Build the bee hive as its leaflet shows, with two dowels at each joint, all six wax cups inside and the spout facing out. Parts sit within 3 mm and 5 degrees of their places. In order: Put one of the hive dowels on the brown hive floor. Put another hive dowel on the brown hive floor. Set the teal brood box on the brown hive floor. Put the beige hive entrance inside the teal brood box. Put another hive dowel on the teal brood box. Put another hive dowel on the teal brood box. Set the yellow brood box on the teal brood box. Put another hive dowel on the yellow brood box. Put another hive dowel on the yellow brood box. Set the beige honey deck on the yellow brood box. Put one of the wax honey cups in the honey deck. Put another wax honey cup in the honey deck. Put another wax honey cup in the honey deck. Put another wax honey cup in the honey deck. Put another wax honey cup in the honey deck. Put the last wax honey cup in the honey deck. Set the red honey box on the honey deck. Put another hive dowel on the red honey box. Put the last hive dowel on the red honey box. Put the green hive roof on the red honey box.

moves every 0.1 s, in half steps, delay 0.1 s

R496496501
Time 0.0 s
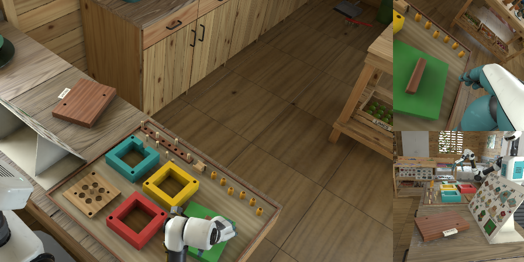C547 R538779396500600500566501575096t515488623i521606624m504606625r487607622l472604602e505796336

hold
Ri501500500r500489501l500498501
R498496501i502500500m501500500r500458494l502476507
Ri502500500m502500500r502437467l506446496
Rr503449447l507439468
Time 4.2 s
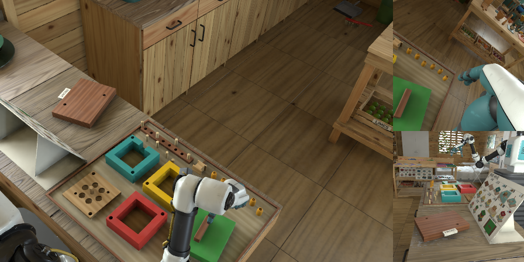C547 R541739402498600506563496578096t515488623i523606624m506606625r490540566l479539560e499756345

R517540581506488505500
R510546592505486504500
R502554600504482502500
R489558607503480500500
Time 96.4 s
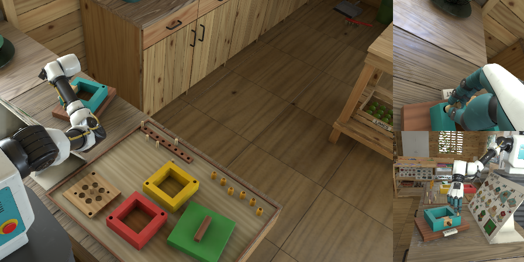C547 R386792570501600500444501583002t515537624i524553626m506555625r490543556l478542551e431759479

hold
R500500497
R500502497
R500506497
R500508497
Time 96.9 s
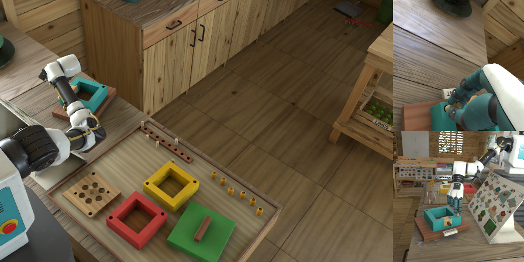C547 R386793570501600500444501583002t515537624i524553625m506555625r490543556l478542551e431760479

R499510496
R499508496
R497506497
hold
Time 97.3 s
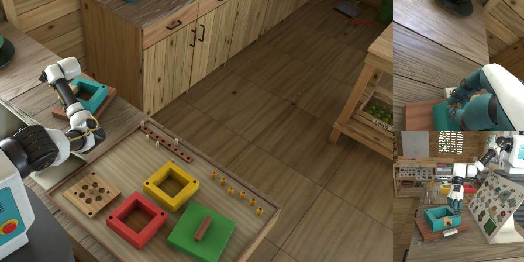C547 R386796570501600500444501583002t515537624i524553625m506555625r490543556l478542551e431761478

R500500497
R500500497t500510497i499495499m500494497
Rt500511496i499494498
Rt500512496m500493497
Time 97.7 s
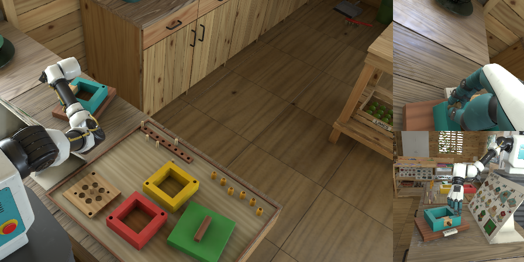C547 R386796570501600500444501583002t515537624i524553626m506555625r490543556l478542551e430761478

Rt500506498i499497499m500497498
Rt501500500i500501500m499500500
Rt500498500i500503500m500502500
Rt500496500i500505500m500504500
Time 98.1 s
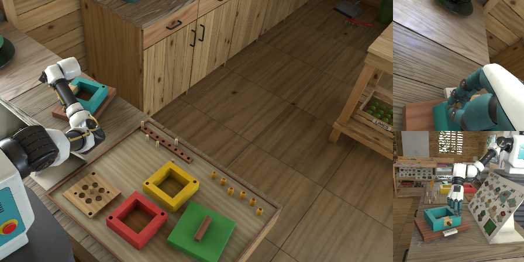C547 R386796570501600500444501583003t515536625i524553626m505556625r490543556l478542551e430761478

Rt500490500i501514501m500511500r500499502l500499502
Rt500488500i499516500m500514500r500497503l500499504
Rt500493500i499510499m500509500r500498506l500499503
Ri499503499m501503500r500499504l501498503
